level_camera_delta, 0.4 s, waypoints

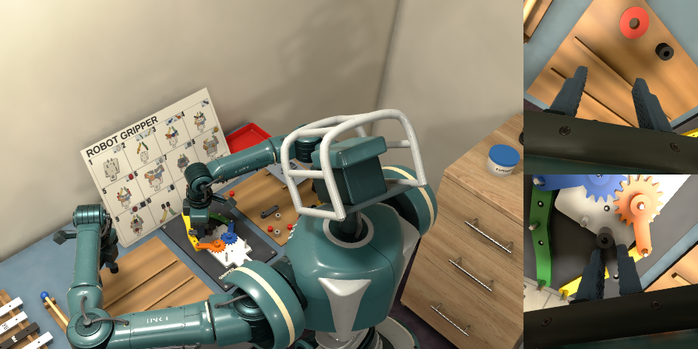R -121 1342 1112, 0 100 0, 1 0 -100, 15. L -345 1277 912, 0 100 0, 30 0 95, 52. Base. Camera 1386, 2 71 70, 100 -3 0

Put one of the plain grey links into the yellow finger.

R500511500499501500493 L500500500 B500500500
